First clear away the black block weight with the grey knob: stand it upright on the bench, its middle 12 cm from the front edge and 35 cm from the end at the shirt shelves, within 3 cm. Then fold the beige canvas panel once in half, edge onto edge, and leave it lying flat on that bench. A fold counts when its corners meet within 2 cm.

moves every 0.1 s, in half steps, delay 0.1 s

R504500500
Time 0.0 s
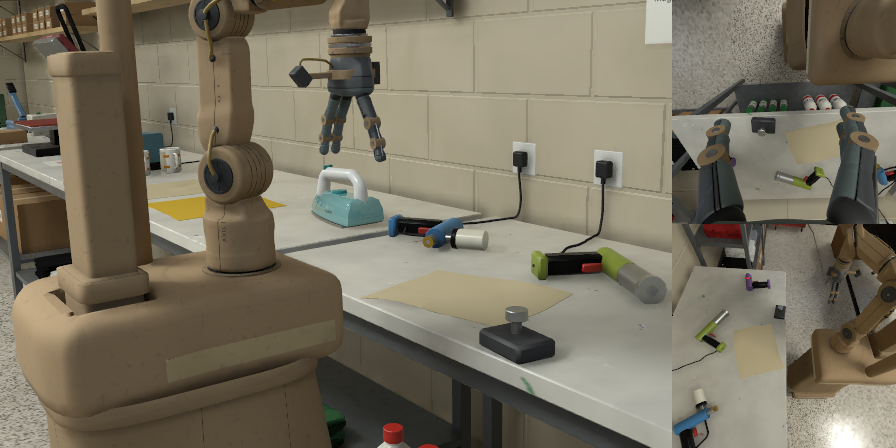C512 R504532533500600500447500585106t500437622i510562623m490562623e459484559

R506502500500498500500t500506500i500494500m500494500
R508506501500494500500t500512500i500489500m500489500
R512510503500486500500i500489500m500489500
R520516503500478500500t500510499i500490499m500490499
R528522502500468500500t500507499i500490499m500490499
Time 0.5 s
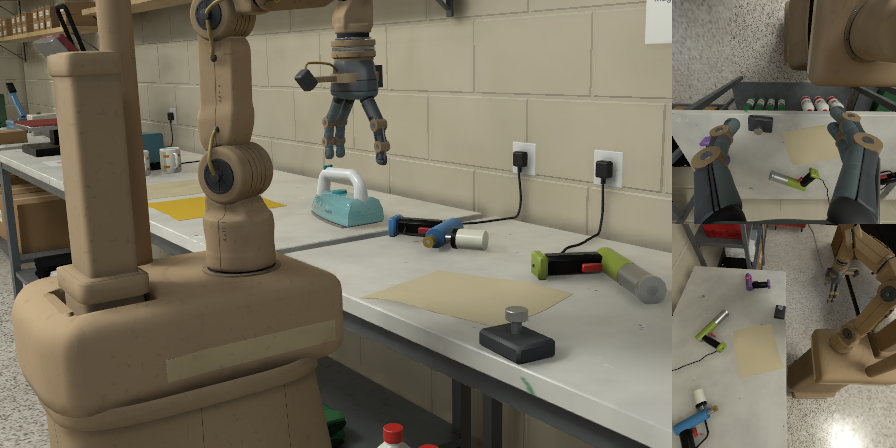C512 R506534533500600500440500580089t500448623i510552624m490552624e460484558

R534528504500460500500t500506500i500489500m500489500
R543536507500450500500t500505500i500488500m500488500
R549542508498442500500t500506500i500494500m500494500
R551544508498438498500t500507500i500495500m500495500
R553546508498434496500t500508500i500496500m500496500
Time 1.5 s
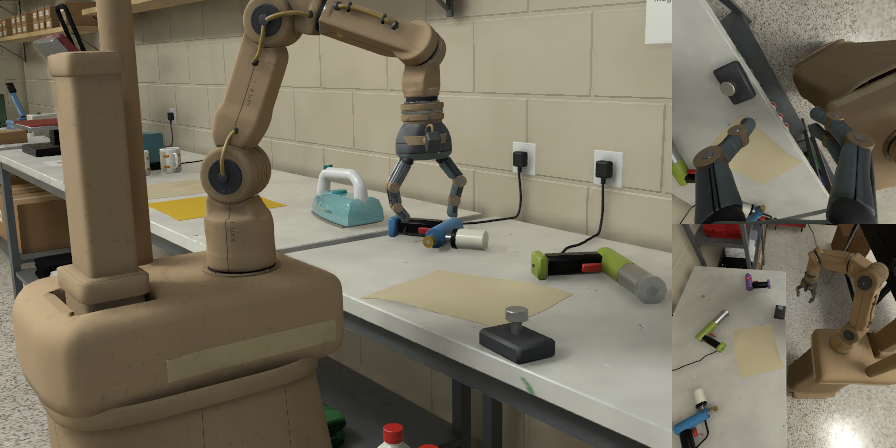C512 R530555537502600496401502489055t500463622i510532623m490532623e478487553

R555546508493432492500t500503500i500501500m500501500
R555546508491434491500
R553546508491434489500
R551546508491434489500
R549546507489436489500
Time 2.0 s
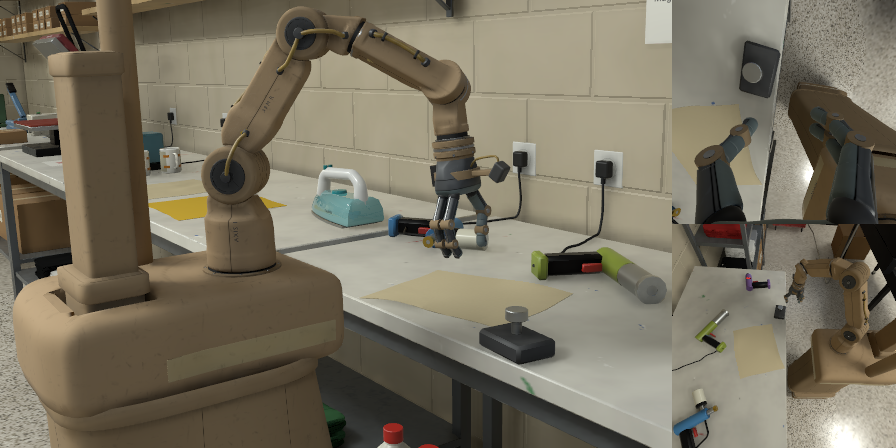C512 R546570540513599493432504427053t500465622i510533623m490533623e489492552

R545540507491442487500
R540534505493450488500
R532528504493460490500
R526522504493468492500
R520516503496476494500
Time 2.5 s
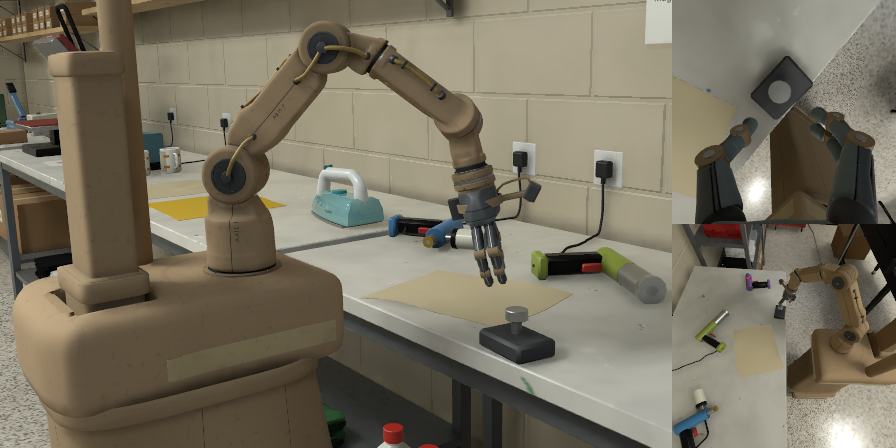C512 R556580541524597494474501403054t500465622i510534623m490534623e497497552

R512510501498484496500
R506506500
hold
hold
R502502500
R504512500
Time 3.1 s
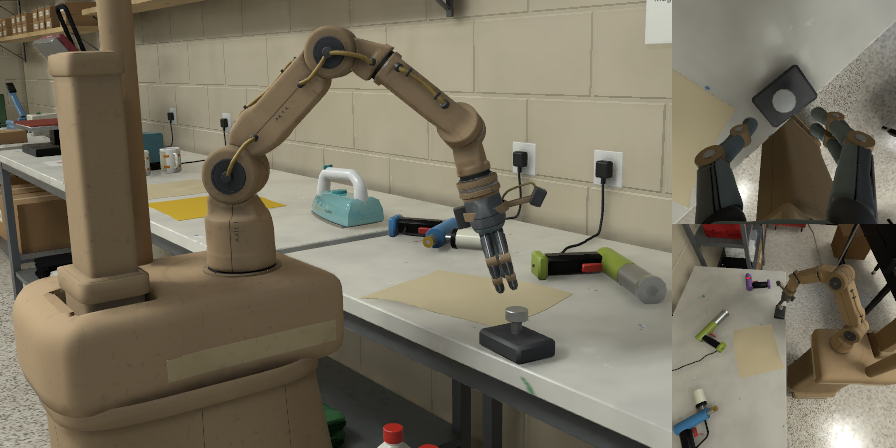C512 R558582542527596495484500401054t500465622i510534623m490534623e499499552

R508522497
R512536497
R516546497
R516552497
R514550495
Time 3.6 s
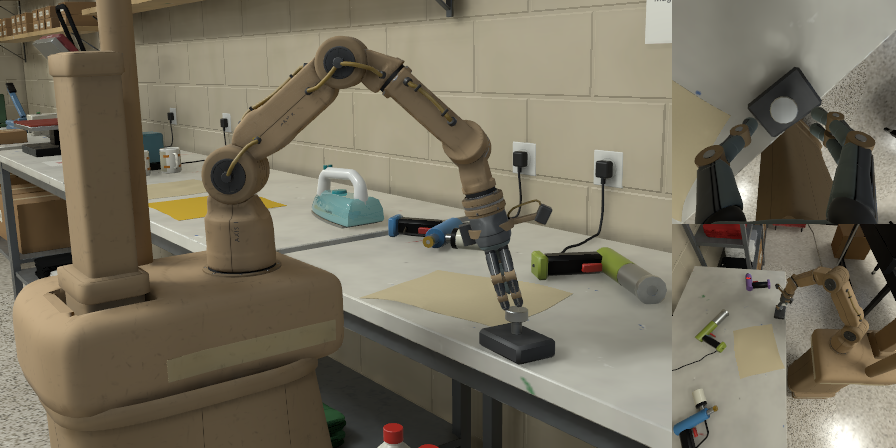C512 R561589541527596495484500401054t500465622i510534623m490534623e503504551

R512540497
R508526497
R504514500
R502504500
hold
